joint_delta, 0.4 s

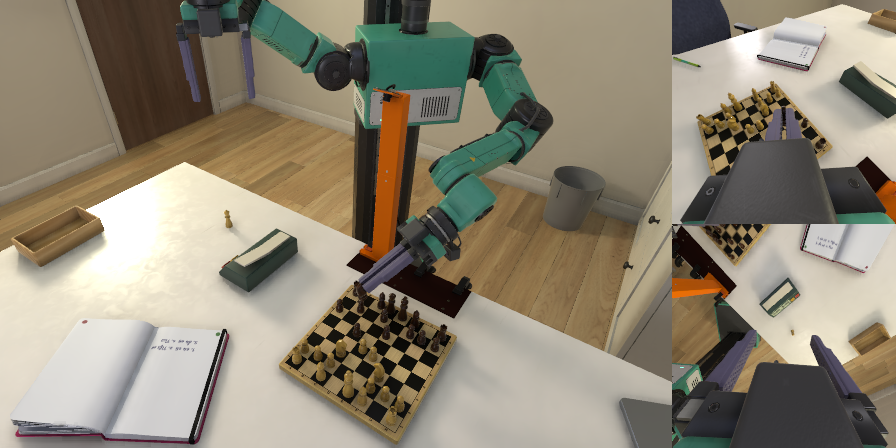R joints 0 123 27 85 125 -115 12, 359 -429 392, 0 0 -100, 0 -100 0, 80. L joints 72 2 -78 63 92 -38 -25, 576 -212 118, 21 -82 -54, -96 -27 4, 5. Torso joints 655. Camera 1090 -350 654, -78 12 -61, 15 99 0

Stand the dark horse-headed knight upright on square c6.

R501500500501500500500500 L447469507439500538410495
